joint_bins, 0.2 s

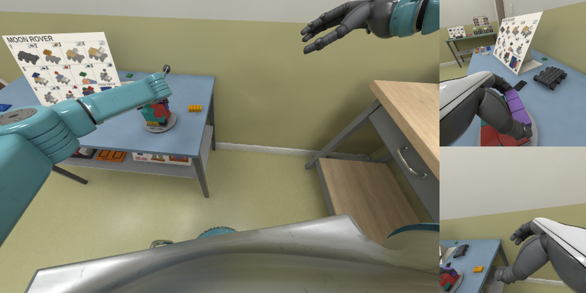R joints 63 81 -31 124 80 -56 87, 498 -276 380, 31 73 -60, 92 -39 0, 68, tips 15 5 125, 21 88 126, 4 88 126. L joints 83 17 -91 64 31 -81 145, 700 188 100, 55 -14 -83, -24 -97 0, 78, tips 15 0 124, 21 -93 125, 3 -94 125. Torso joints 304. Base. Camera 139 -11 526, 55 -8 -83, -15 -99 0

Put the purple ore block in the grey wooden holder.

128 128 128 128 128 128 128 182 128 128 128 128 128 128 128 128 128 126 128 128 127 126 130 129 170 128 128 128 128 128 128 128 128 128 128 128 128 128
